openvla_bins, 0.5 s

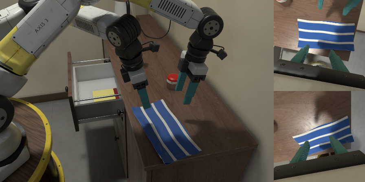R 162 11 847, -15 79 59, 22 61 -76, 65. L 23 23 831, 23 71 66, 22 63 -75, 65. Camera 884, 0 -80 -60

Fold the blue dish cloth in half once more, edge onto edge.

129 120 135 118 100 118 150 138 131 121 116 104 115 151
